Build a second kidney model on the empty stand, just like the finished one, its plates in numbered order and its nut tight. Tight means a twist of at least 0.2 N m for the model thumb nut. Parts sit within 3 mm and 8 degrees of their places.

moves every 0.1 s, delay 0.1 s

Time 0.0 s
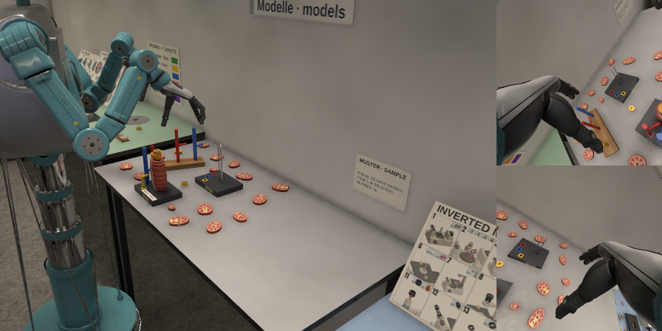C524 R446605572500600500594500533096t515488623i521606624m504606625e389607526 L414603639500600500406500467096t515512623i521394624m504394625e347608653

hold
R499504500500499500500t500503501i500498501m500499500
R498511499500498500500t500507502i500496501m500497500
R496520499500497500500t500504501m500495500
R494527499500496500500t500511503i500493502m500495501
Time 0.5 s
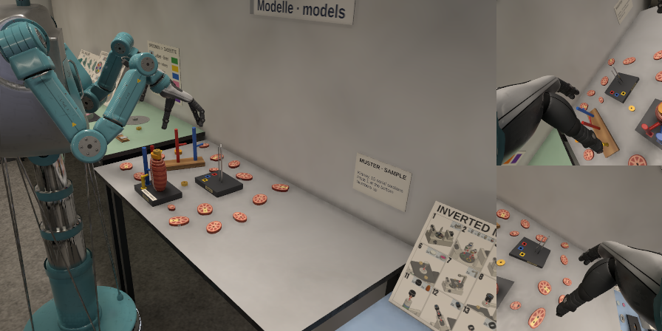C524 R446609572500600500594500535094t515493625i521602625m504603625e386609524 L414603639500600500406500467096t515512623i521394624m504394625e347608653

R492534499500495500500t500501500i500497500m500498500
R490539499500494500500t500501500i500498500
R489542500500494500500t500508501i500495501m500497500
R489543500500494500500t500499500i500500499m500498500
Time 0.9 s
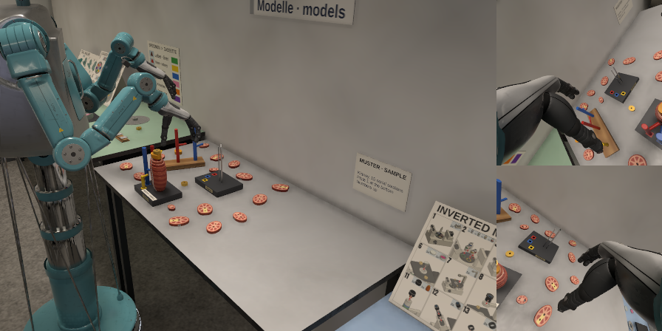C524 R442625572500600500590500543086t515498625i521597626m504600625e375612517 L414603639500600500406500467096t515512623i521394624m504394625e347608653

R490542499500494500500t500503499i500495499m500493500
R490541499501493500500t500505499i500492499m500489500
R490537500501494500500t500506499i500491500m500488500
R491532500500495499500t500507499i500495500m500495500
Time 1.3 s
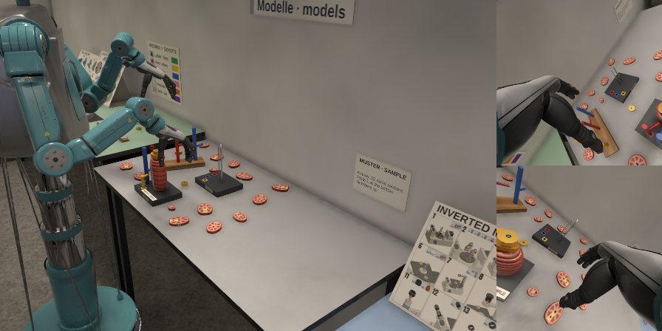C524 R437643572499600500586500551070t515504625i521588625m504589626e365613512 L414603639500600500406500467096t515512623i521394624m504394625e347608653

R494524500500496499500t500501499i500496500m500495500
R496517501t500503500
R497510501500499500500t500503500i500497500m500498500
R499504500500499500500t500512500i500492500m500496499
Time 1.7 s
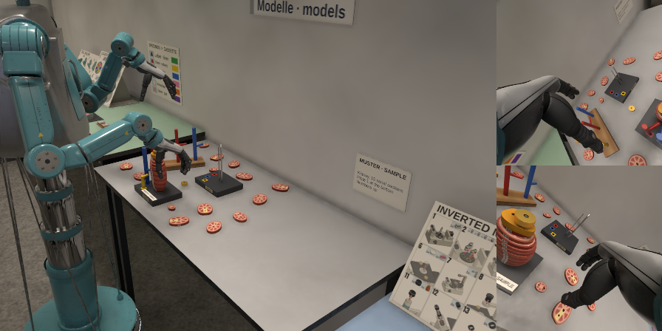C524 R435650572500600500584500555062t515508625i521584625m504585626e362613510 L414603639500600500406500467096t515512623i521394624m504394625e347608653

Rt500501500i500499500m500499500
Rt500499500i500502500
Rt500498500i500502500m500499500
R500504501t500499500i500501500m500499500
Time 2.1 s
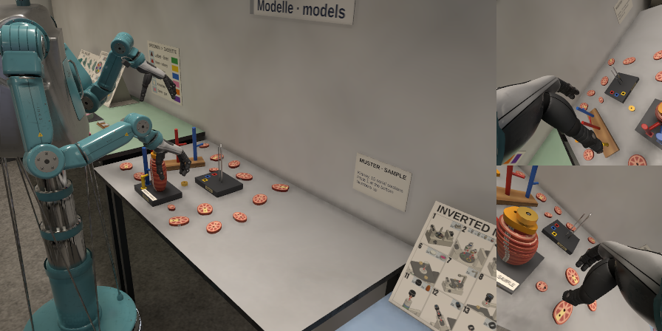C524 R435651572500600500583500555058t515511625i521583625m504583625e362613510 L414603639500600500406500467096t515512623i521394624m504394625e347608653

R499509502
R497517503t500502500i500499500m500499500
R496523504500499500500t500507500i500496500m500498500
R495530504t500501500i500499500m500499500
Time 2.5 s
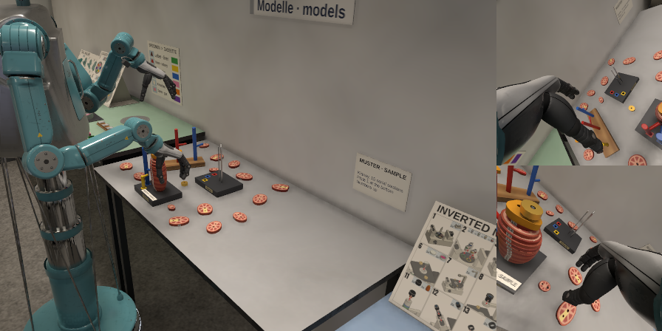C524 R434657573500600500583500555054t515513625i521582626m504582625e361613511 L414603639500600500406500467096t515512623i521394624m504394625e347608653

R495534505500498500500t500509499i500494499m500496499
R495535506t500502500i500497500m500497500
R496532506t500506500i500496500m500498500
R496527505500499500500t501511498i500492499m500495499
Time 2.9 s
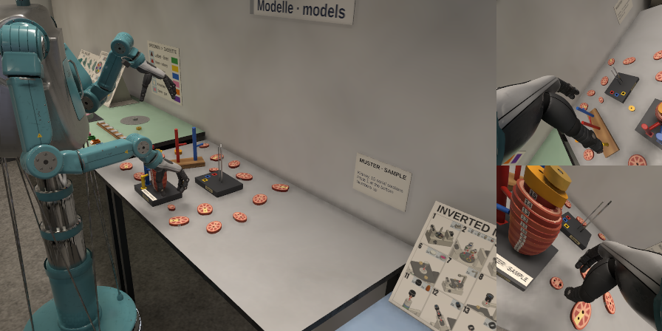C524 R432672575500600500582500557045t515518624i521577625m504579625e359614514 L414603639500600500406500467096t515512623i521394624m504394625e347608653

R497522503t500501500i500499500m500499500
R498515502t500496500i500501500m500498500
R498509501m500500501
R499504501
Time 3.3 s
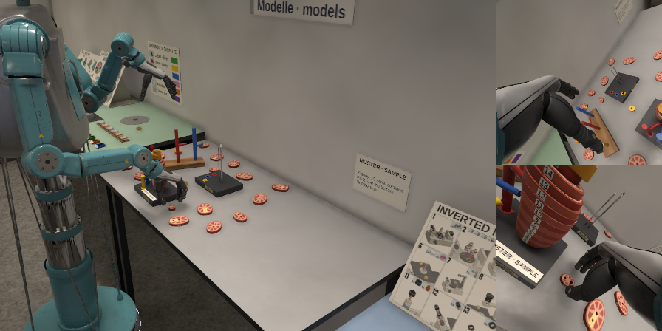C524 R431679576500600500582500558042t515519624i521576625m504576625e359615516 L414603639500600500406500467096t515512623i521394624m504394625e347608653

hold
hold
Rt500501500m500499500
R500503500501500499500i500499500
R500507500m500499500
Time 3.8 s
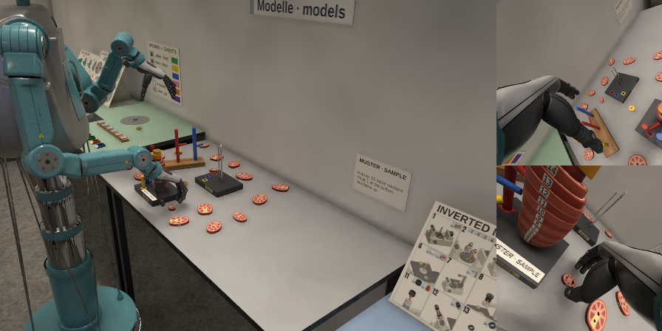C524 R431679576500600500582500558042t515518624i521576625m504576625e359615516 L414603639500600500406500467096t515512623i521394624m504394625e347608653

R499511500501500499500t500504500i500498500m500499500
R499511500t500501500i500499500
R499508500501500499500t500503500i500498500m500498500
R500504500t500499500i500500501m499500500
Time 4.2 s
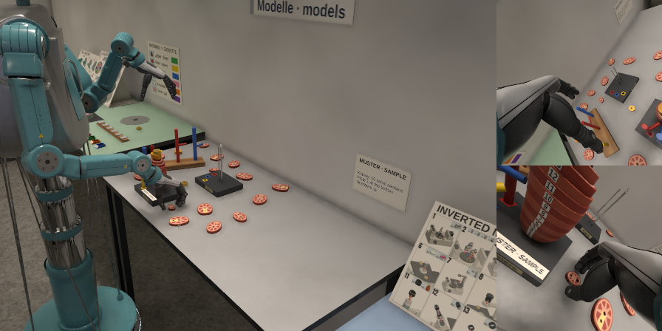C524 R431684577502600502582498558039t516520624i521574625m504574625e358615517 L414603639500600500406500467096t515512623i521394624m504394625e347608653

Rm499500500
Ri500501500m500501500
hold
Rt499498501
Rt499501501i500496500m500497500
Rt499504500i500495500m500495500
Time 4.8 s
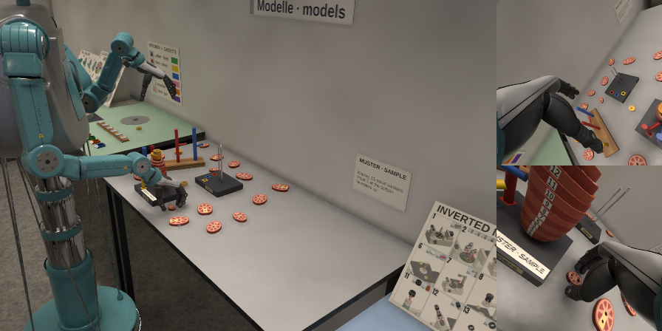C524 R431684577502600502582498557039t515520625i521574625m504574625e358615517 L414603639500600500406500467096t515512623i521394624m504394625e347608653

Rt500505500i500495500m500495500
Rt500506500i500495500m500495500
Rt500505500i500495500m500495500
Rt500506500i500495500m500495500
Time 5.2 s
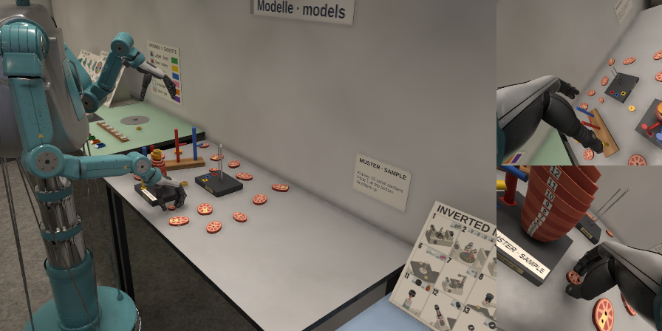C524 R431684576502600502582498557028t515524625i521567625m504567625e358615516 L414603639500600500406500467096t515512623i521394624m504394625e347608653

Rt500506500i500495500m500495500
Rt500506500i500495500m500495500
Rt500502499i500499500m500495500
Rt500505499i500498500m500499500
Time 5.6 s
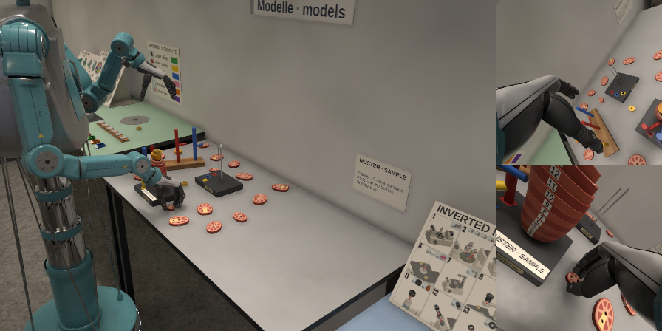C524 R431684577502600502582498558021t515527625i521563626m504563626e358615516 L414603639500600500406500467096t515512623i521394624m504394625e347608653

Rt500510498i500495499m500499499
Rt501515496i500492497m500497498
Rt501517496i500490497m500496498
R500500500m500495498
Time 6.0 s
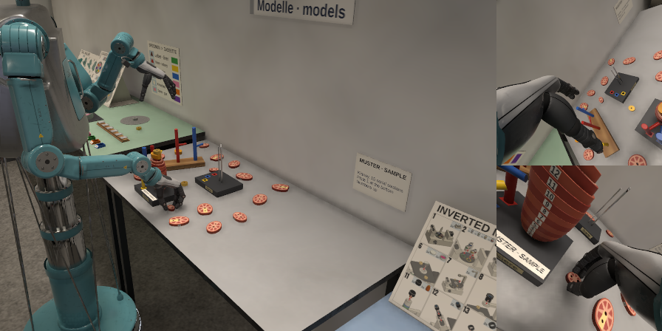C524 R431684576502600502582498558019t515528625i522563626m504563625e358615516 L414603639500600500406500467096t515512623i521394624m504394625e347608653

R500494500t501515496
R501485499
R501474500
R502467501
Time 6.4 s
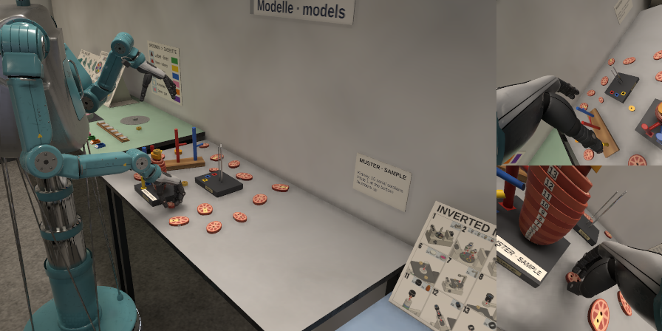C524 R431678576502600502582497558019t515529625i522563626m504563625e358615515 L414603639500600500406500467096t515512623i521394624m504394625e347608653

R506461503
R511458506
R516457510
R520459513
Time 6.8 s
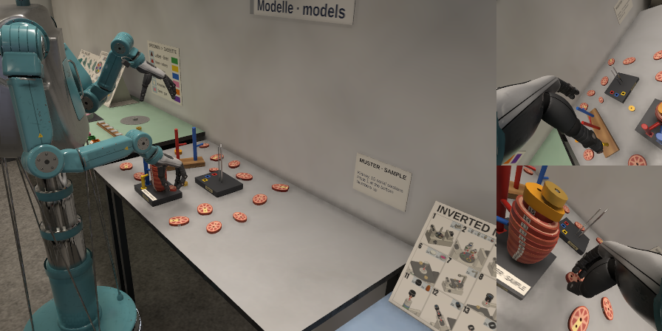C524 R435660579502600502582497557019t515529625i522563626m504563625e362614515 L414603639500600500406500467096t515512623i521394624m504394625e347608653

R523461515
R524462515
R524462515
R524462515
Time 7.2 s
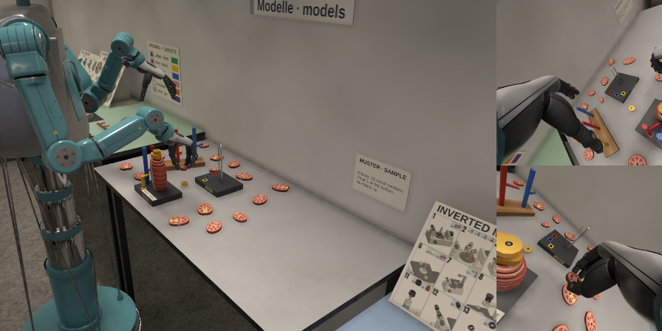C524 R445644585502600502582497557019t515529625i522563626m504563625e374613521 L414603639500600500406500467096t515512623i521394624m504394625e347608653

R524463516
R525466518e535487518
R526471525e537483518
R526478531e538479520
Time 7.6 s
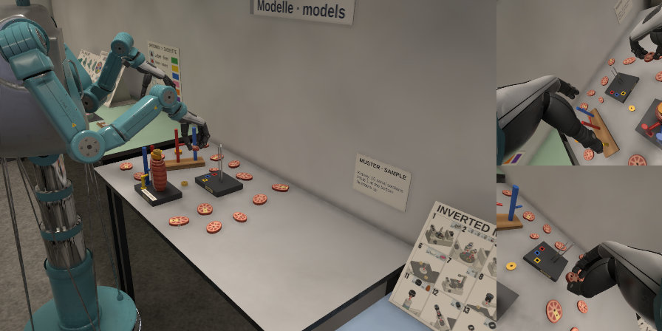C524 R456630593502600502582498558019t515529625i522563626m504563625e389607529 L414603639500600500406500467096t515512623i521394624m504394625e347608653

R526487537e538476518
R525495539e537473517
R523499537e532472517
R521500533e525474519
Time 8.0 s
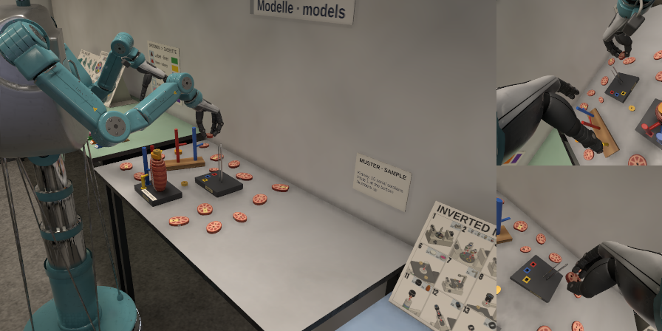C524 R466626609501600501582498557019t515529625i522563626m504563625e404596538 L414603639500600500406500467096t515512623i521394624m504394625e347608653

R518501527e516480521
R514501522e508486520
R508500515
R504500508
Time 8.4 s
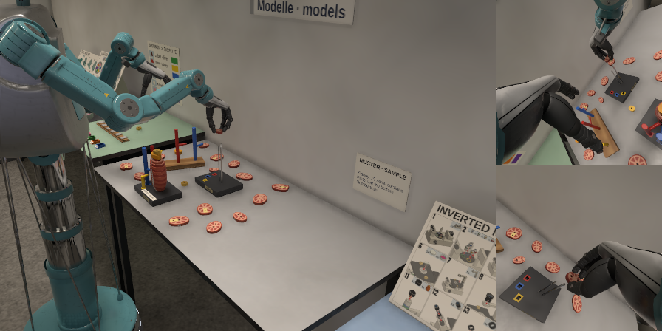C524 R473626619501600502582498557019t515529625i522563626m504563625e409589546 L414603639500600500406500467096t515512623i521394624m504394625e347608653

R502500503
hold
R500500500t502514496i498490496m501495498
hold
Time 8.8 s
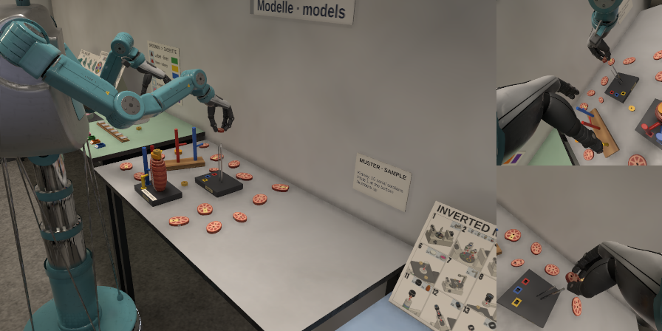C524 R473626619502600502582498558019t515529625i522563626m504563625e409589547 L414603639500600500406500467096t515512623i521394624m504394625e347608653

R500501500
R499505500500501500500
R498510500
R498515500501502500500
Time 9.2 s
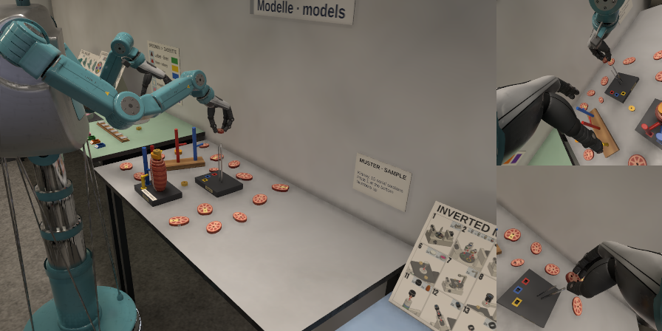C524 R473628619502600502582498557019t516528625i520563625m504562625e409590547 L414603639500600500406500467096t515512623i521394624m504394625e347608653

R499518500501503500500
R499517500
R499514500500502500500
R500510500
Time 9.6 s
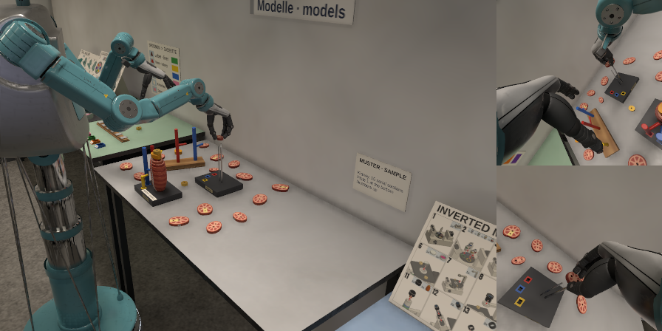C524 R472635619502600503584497554019t516528625i520563625m504562625e407592547 L414603639500600500406500467096t515512623i521394624m504394625e347608653

R500506500
hold
hold
hold
R500500499500497500500
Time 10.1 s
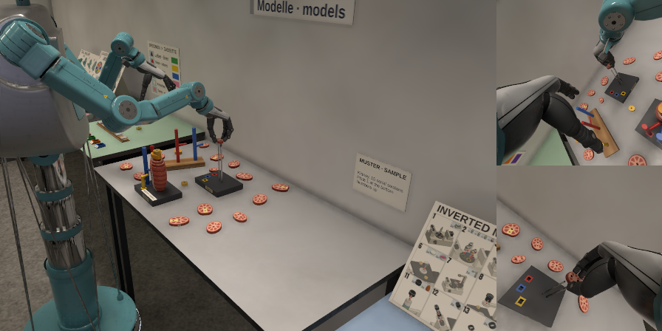C524 R472637619502600502584497553019t516528625i520563625m504562625e406592548 L414603639500600500406500467096t515512623i521394624m504394625e347608653

R499500498500495500500
R500501498
R500502498500499500500
R500503499
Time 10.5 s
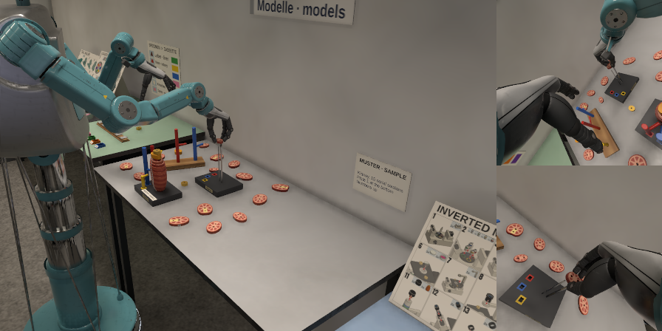C524 R472637619502600503582497557019t516528625i520563625m504562625e406592546 L414603639500600500406500467096t515512623i521394624m504394625e347608653

R500503500
R500503500
R500503500
R499503500
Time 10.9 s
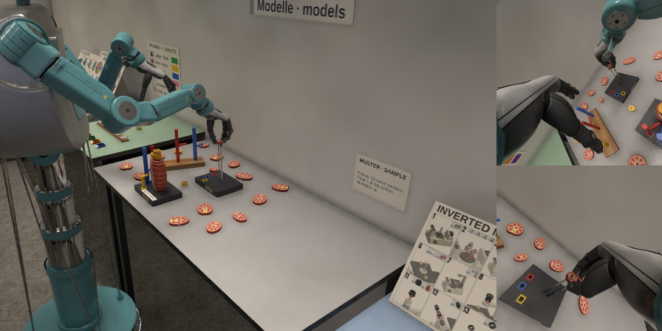C524 R472638619502600503582497557019t516528625i520563625m504562625e406592547 L414603639500600500406500467096t515512623i521394624m504394625e347608653

hold
hold
R500502500
R500504500
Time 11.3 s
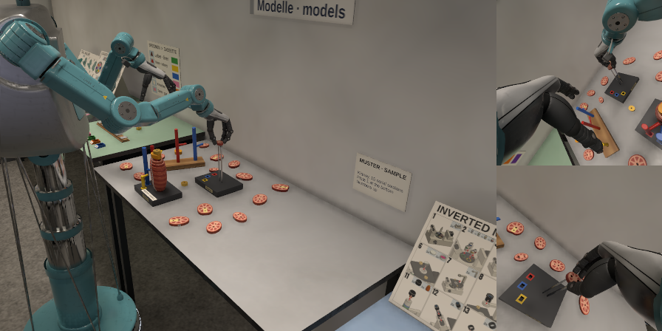C524 R472638619502600503582497557019t516529625i520563625m504562625e406592547 L414603639500600500406500467096t515512623i521394624m504394625e347608653

R500505500
R499506500
R499506500
R500505500t500514496i500490497
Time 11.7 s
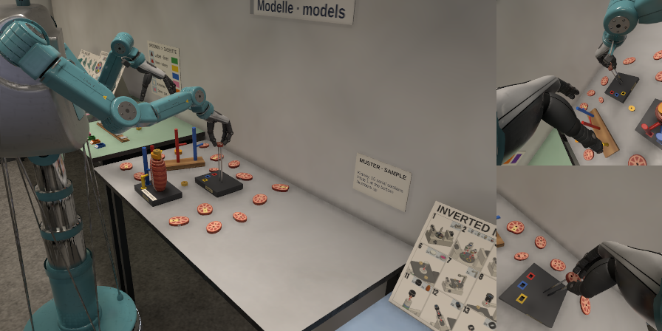C524 R472641619502600502582497557019t516529625i520563625m504562625e406593547 L414603639500600500406500467096t515512623i521394624m504394625e347608653

R500505500
R499505500
R499505500
R499507500
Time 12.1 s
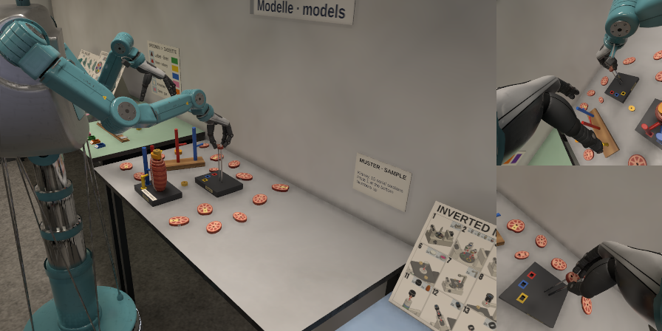C524 R472643619502600503582497557019t515529625i521563625m504563625e405593547 L414603639500600500406500467096t515512623i521394624m504394625e347608653

R499508500
R499509500
R499511500
R499512500
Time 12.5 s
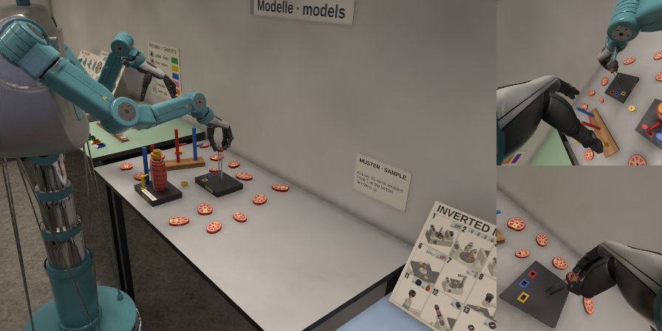C524 R472646619502600503582497557019t515529625i521563625m504563625e405593548 L414603639500600500406500467096t515512623i521394624m504394625e347608653

R499511500
R499509500
R499507500
R500505500
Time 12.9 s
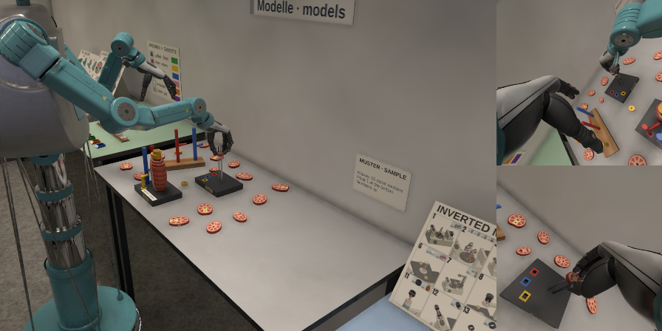C524 R472650619502600503582497557019t515529625i521563625m504563625e404594549 L414603639500600500406500467096t515512623i521394624m504394625e347608653

hold
hold
hold
R499503500
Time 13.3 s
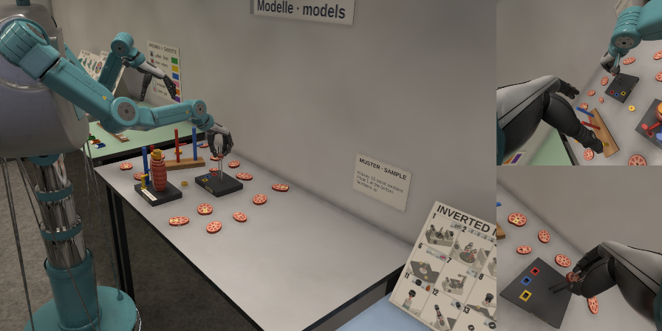C524 R472651619502600503582497557019t515529625i521563625m504563625e404594549 L414603639500600500406500467096t515512623i521394624m504394625e347608653

R499507500t502514496
R500510500
R500510500
R499508500
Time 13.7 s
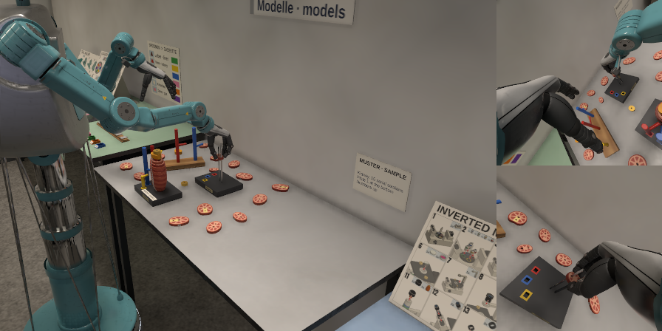C524 R472654619502600502582497557019t515529625i521563625m504563625e404593551 L414603639500600500406500467096t515512623i521394624m504394625e347608653

R499506500
hold
R499502500
hold
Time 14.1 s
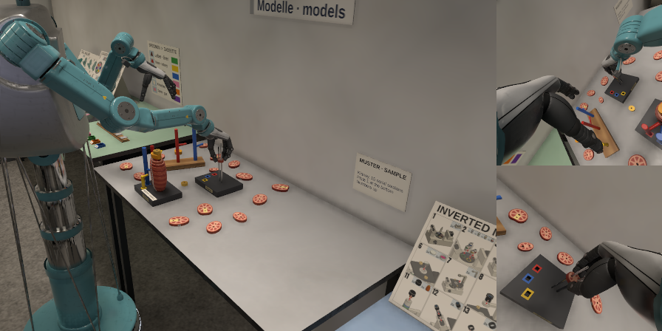C524 R472656619502600503582497557019t515529625i521563625m504563625e403594551 L414603639500600500406500467096t515512623i521394624m504394625e347608653

hold
Rt501511497i500492498m500496498
Rt500504499i500497499m500499499
Rt500499500i500501500m500501500
Rt500499500m500501500
Rt500498500i500501500m500501500
R500500500t500497500i500502500m500502500
Rt500494500i500505500m500506500
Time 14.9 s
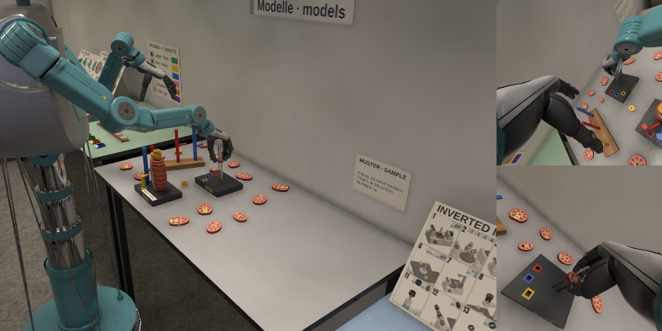C524 R472656619502600503582497557024t515526625i521566626m504566625e403594551 L414603639500600500406500467096t515512623i521394624m504394625e347608653

Rt500491500i500510500m500511500
Rt500493500m500509500
Ri500505500m500504500
hold
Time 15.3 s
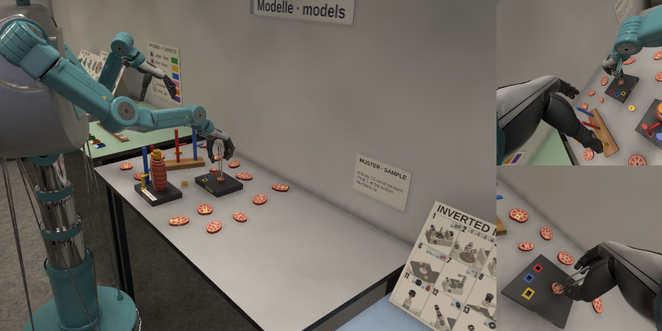C524 R472656619502600503582497557042t515518625i521575626m504576625e403594551 L414603639500600500406500467096t515512623i521394624m504394625e347608653

hold
hold
hold
R500492500 L497500507500501500500i500501500m500501500
R501483500 L493501516500503500500t500498501i500502501m500502500e493501519
